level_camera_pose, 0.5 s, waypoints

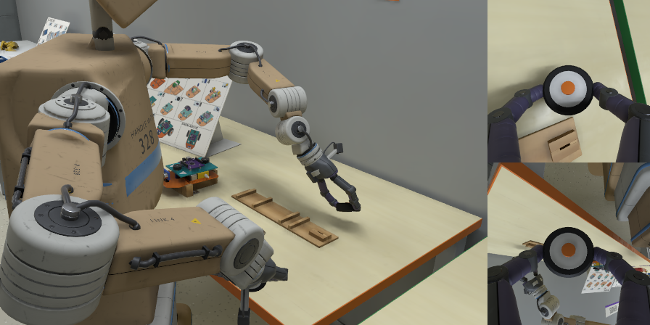R 18 507 702, 7 67 74, -99 0 10, 52, tips 0 -35 145, 0 34 146. L 265 547 1052, 61 78 -12, 40 -44 -80, 52, tips 0 34 145, 0 -35 146. Base. Camera 613, 0 38 92, 100 -1 0
R504627426507567574401500510052t500500500i500500500 L566637513561578488540456420052t500500500i500500500 B500500500

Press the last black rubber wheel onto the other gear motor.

R504627426508567574401500510038t500534488i500452479 L549627501554558439557421477037t500468489i500547480
